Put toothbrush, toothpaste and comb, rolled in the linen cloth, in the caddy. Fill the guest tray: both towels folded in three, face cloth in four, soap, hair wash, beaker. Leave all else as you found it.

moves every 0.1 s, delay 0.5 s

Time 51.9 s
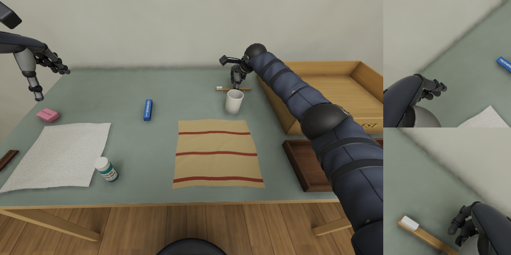C548 R549610420500600500496500600014t517527606i517568608m506544574r490540566l479539560e578568321 L411558346499600500502500400096t515512623i521394624m504394625r487393622l472396602e374566278 E500549

R500503501t500503499i500497499r500500499
R500505501t501501500i500501500
R500506501i500501500
R500508501
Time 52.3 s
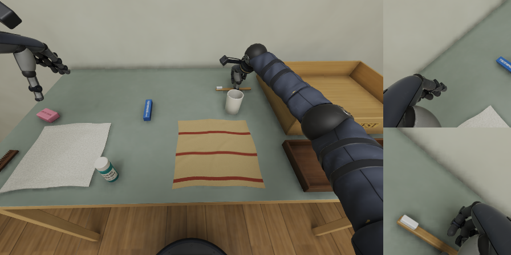C548 R549611420500600500496500600013t517526607i518565607m506543574r490540566l479539560e578568321 L411558346499600500502500400096t515512623i521394624m504394625r487393622l472396602e374566278 E500549

R500508501
R500508501
R500508501
R500507501
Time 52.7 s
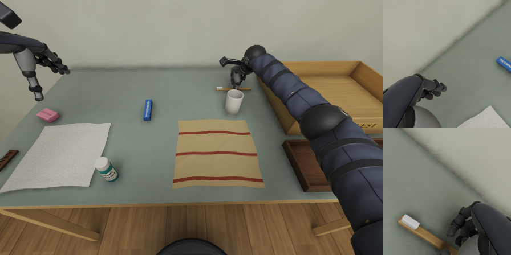C548 R549613420500600500496500600011t518528606i518565607m506543574r490540566l479539560e577569321 L411558346499600500502500400096t515512623i521394624m504394625r487393622l472396602e374566278 E500549

R500505501
R500503500
hold
hold
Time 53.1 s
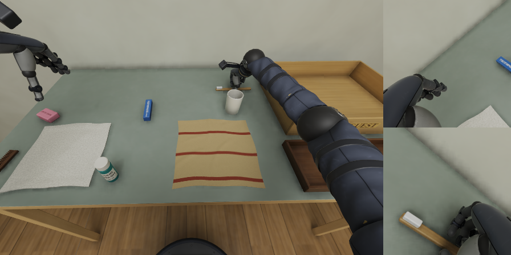C548 R549616421500600500496500600011t518528606i518565608m506543574r490540566l479539560e576570321 L411558346499600500502500400096t515512623i521394624m504394625r487393622l472396602e374566278 E500549

R501501500
R501502500
hold
hold
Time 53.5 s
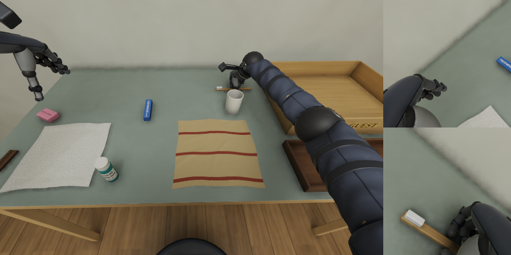C548 R549618421500600500496500600011t518528606i518565607m506543574r490540566l479539560e575570321 L411558346499600500502500400096t515512623i521394624m504394625r487393622l472396602e374566278 E500549

Rt499505501i500496501
hold
Rt500504500i500496500
Ri500495500
Rt500501500
Rt500502500i500496501
Rt500500499i500500499
R500501499t501502498i501498498m500500497r500500498l500500498
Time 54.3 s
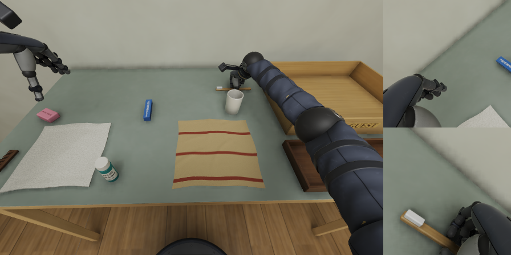C548 R549618421500600500496500600006t517532607i518562608m506543574r490540566l479539560e575570321 L411558346499600500502500400096t515512623i521394624m504394625r487393622l472396602e374566279 E500549

R501497499r500500497
R501493500t500503499i500496499m500500497r500500497l500500497
R499489500m500500497r500500497
R498489500m500500497r500500497l500500498
R499490500t500503499i501496499m500500497r500500497l500500498
